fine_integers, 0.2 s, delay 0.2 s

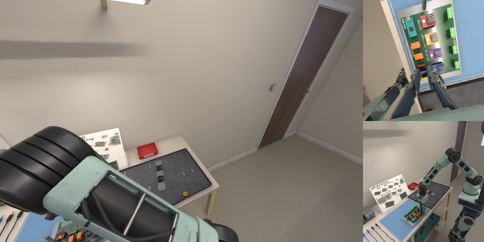R 377 357 51, 1 0 -100, 100 0 1, 20. Base. Camera 2 96 741, 78 -38 -51, -44 -90 0
37653,35654,5128,22184,22111,67,1954,0,0,0

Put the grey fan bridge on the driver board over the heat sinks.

37639,35607,5310,22175,22105,50,3260,9,6,1
